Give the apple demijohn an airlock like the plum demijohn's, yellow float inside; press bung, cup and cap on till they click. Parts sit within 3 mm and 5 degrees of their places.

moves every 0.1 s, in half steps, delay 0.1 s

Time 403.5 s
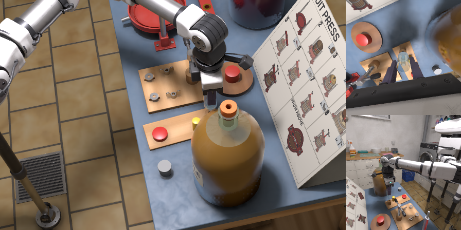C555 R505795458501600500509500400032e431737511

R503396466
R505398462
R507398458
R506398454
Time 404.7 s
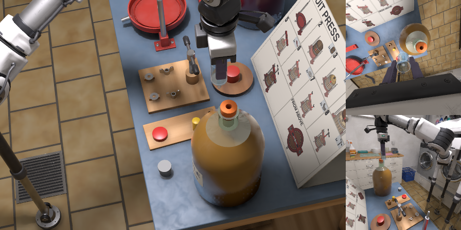C555 R509732430500600500509500400032e446705485

R514476443
R513494456
R510502469
R504506482
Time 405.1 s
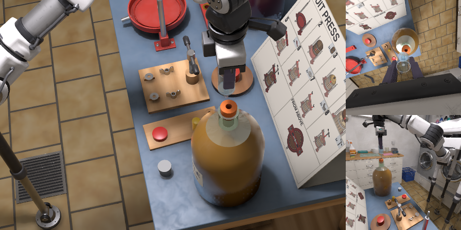C555 R512725418500600500509500400032e451702474

hold
R500500500
hold
hold
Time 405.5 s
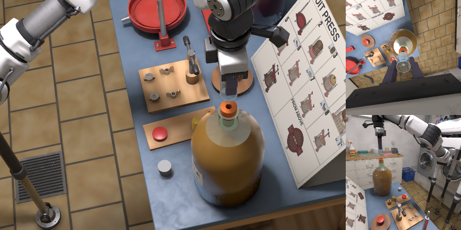C555 R513726416500600500509500400032e452702473

R501508502
R501516502
R501524502
R500528500
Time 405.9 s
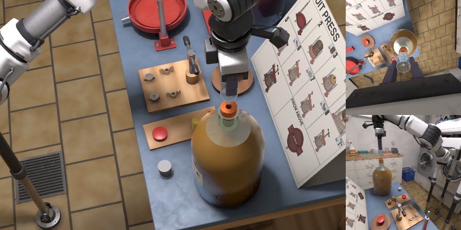C555 R513728416500600500509500400032e452703473

R501530502
R501530502
R501528502
R500526503
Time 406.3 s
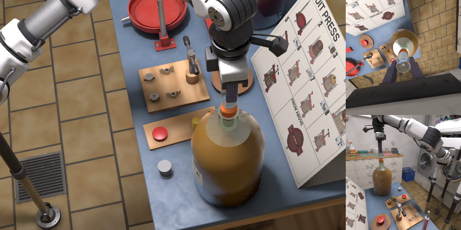C555 R513733416500600500509500400032e452705475

R500522503
R501516502
R500508500
R500504500
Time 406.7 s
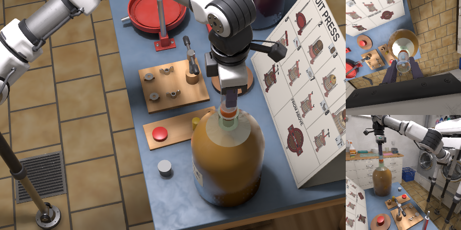C555 R513737416501600499508499400032e452707477

R500500503
R500496503
hold
hold
R501496502500500500515
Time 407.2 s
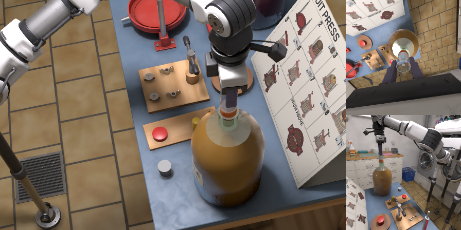C555 R513737416500600500508500400032e452707477

R501496502501500502514
hold
hold
hold
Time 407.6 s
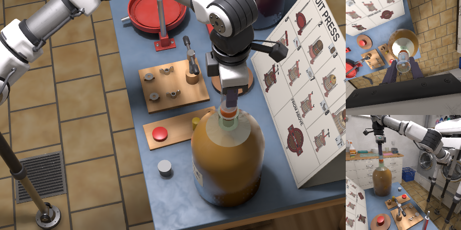C555 R513737416500600500508500400036e452707477

hold
R499494498
R499482498
R497464500
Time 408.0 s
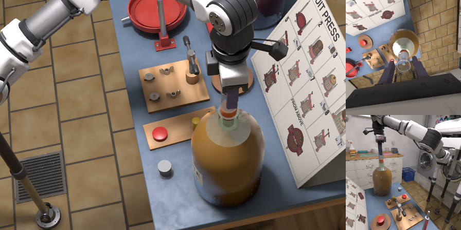C555 R513736416500600500509500400046e452707476

R497452502
R493448515
R483456532
R474472550
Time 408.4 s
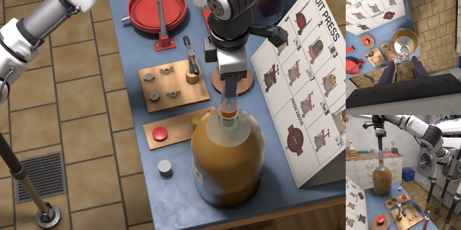C555 R512726418500600500508500400046e451703474

R469490559
R467512563
R465538564500500500500
R465564562500500500503
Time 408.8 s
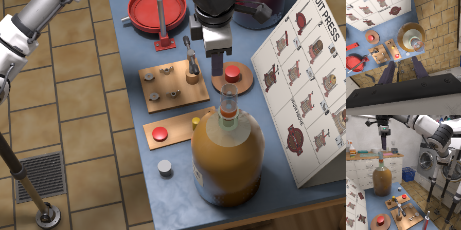C555 R507725428500600500508500400046e445702484

R469586557
R473598549500500500495
R480604541
R483606534500500500490e472550547
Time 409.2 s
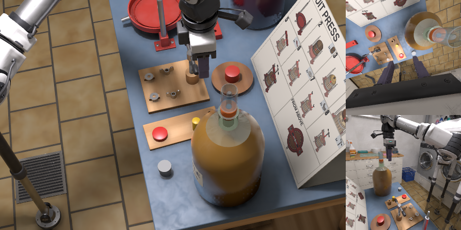C555 R500743441501600500508500400049e438711498

R483608532
R484608529
R484608526
R487610524
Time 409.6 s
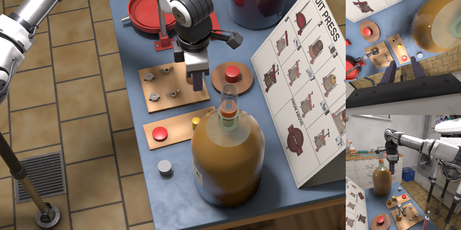C555 R497765447501600500508500400039e432722507

R489612523
R494612522500500500503
R496610518
R499600513
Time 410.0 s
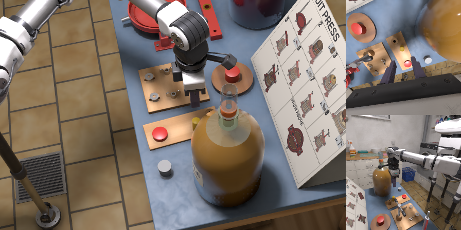C555 R495788451501600500508500400039e429734512

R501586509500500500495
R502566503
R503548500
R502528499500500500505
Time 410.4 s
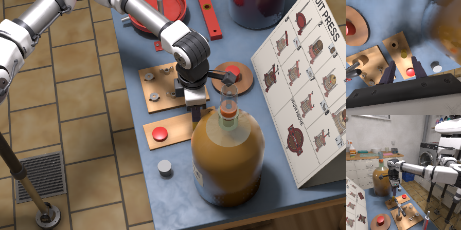C555 R495804453500600500509500400042e428743514

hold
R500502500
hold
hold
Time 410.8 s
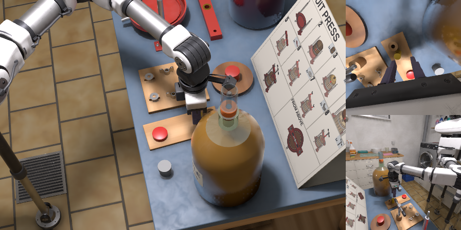C555 R495807453500600500509500400037e428744514

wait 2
R502500506
R505502514
R507500524
R510500527
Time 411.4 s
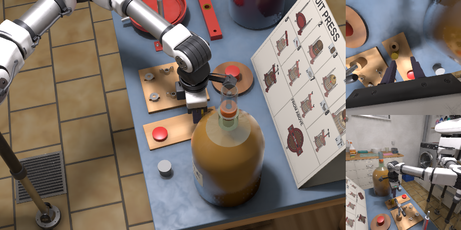C555 R495807454500600500508500400037e428744514

R509500526
R507500520
R504500512
hold
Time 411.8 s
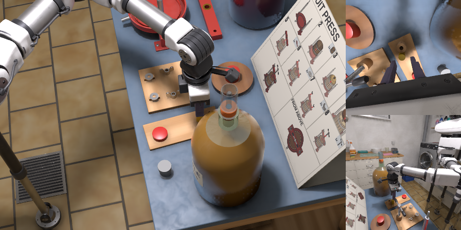C555 R497807459500600500509500400037e426744515

hold
hold
R500508500
R500516500
R502524499
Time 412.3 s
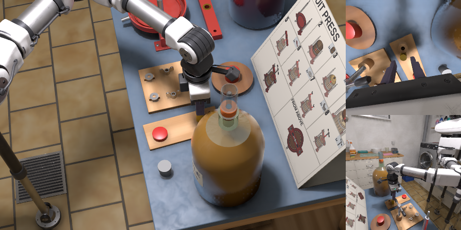C555 R497807460500600500509500400037e426744515

R502526499
R500522500
R498518501500500500478
R498512501
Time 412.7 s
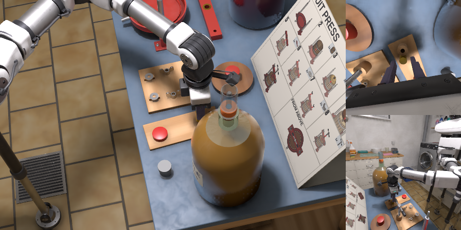C555 R497812460500600500509500400037e426747515

R500508500
hold
hold
hold
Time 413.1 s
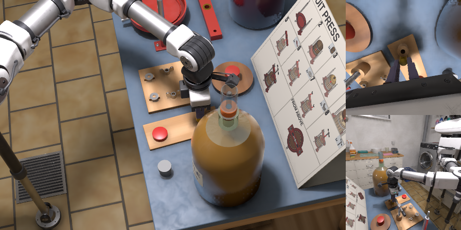C555 R497814460500600500509500400020e426747515

hold
R500488500500500500494
R500474500
R498450497
R496430491
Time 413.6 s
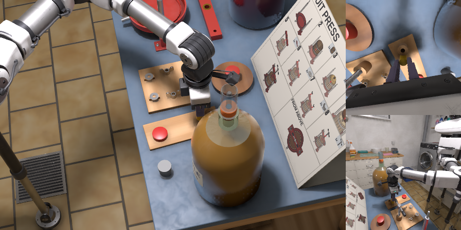C555 R497810459500600500509500400020e426746515

R497408485
R500396480
R506388474e518450484
R508386470
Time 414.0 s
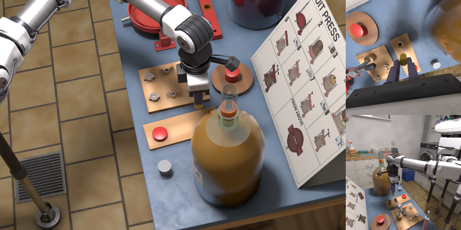C555 R497792456500600500508500400020e427737514

R507388468
R508390467
R512390465
R514390465
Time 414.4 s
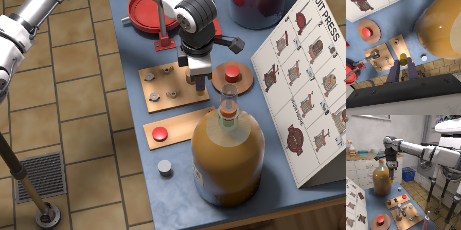C555 R499769450500600500508500400020e431726510

R516394464
R518396463
R519396457
R520394452
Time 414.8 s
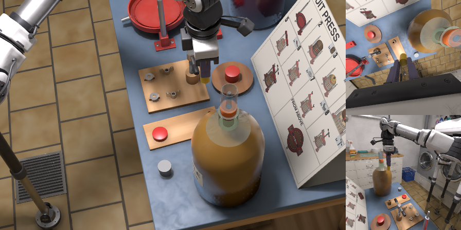C555 R501750443500600500509500400020e437715501

R520396449
R523402447
R526418444
R528434443
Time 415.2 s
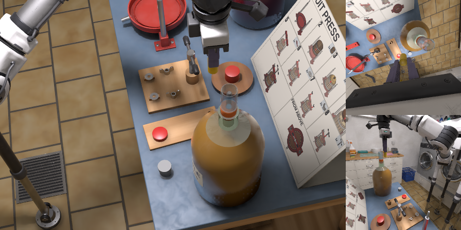C555 R506726432500600500508500400020e443704488

R529460440
R526480440
R520498449
R514504465
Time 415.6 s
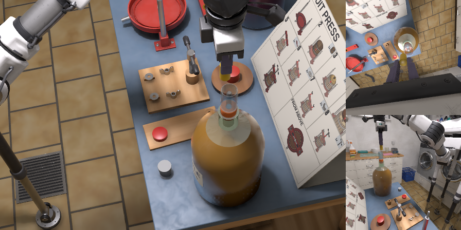C555 R511719420500600500508500400020e449699474

R509506481
hold
hold
hold
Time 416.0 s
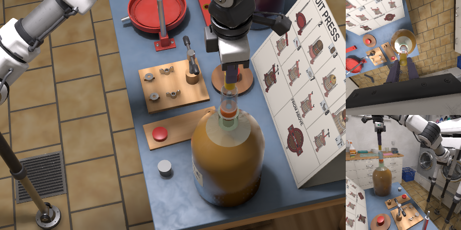C555 R513720416500600500509500400020e451699470

R500508500
R499516498
R499530498
R499536498
R500540500
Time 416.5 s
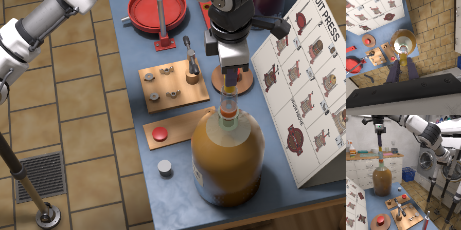C555 R513722416500600500509500400020e452701471

R501536502
R501528502
R500520500
hold
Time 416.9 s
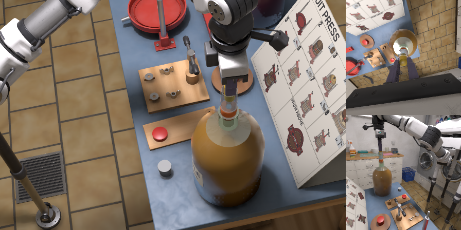C555 R513730416500600500509500400020e452704474

hold
hold
R500500500500500500514
hold
hold
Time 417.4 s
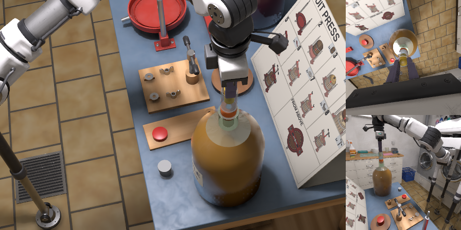C555 R513731416500600500509500400020e452705475

hold
R500496500
R498486501
R494476502
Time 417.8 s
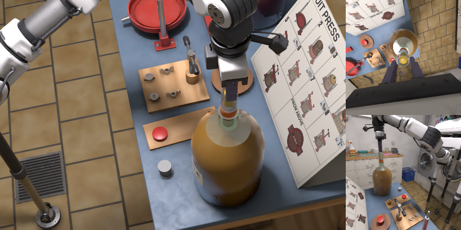C555 R513731416500600500509500400034e452705475

R479476508
R462482515
R445502522
R437522528e460502561
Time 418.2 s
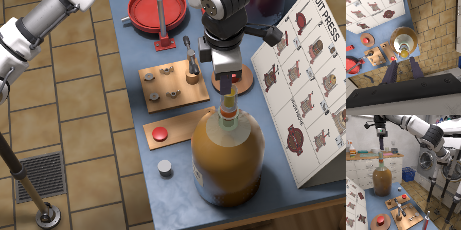C555 R510727417500600500509500400034e450703477

R433554533
R435576537500500500504
R440592536
R447598536500500503511
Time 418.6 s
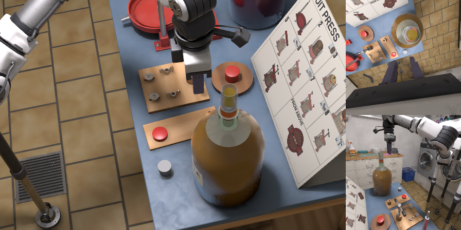C555 R496736424501600500509500400034e442706491

R454600533
R459602532500500500508
R463606531500500500500
R466606532500500500504
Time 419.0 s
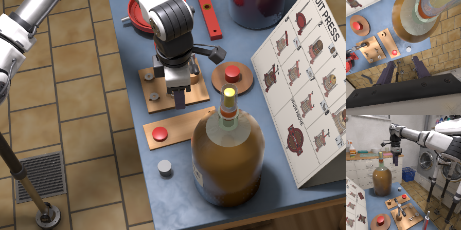C555 R487753430500600500509500400051e435716503

R470606531
R472604533
R473606534
R474608533
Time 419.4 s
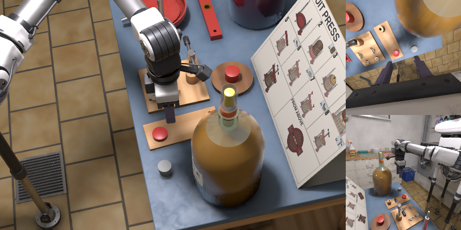C555 R480778437501600500509500400057e429728511

R474610533
R476606532
R477594529
R480578524
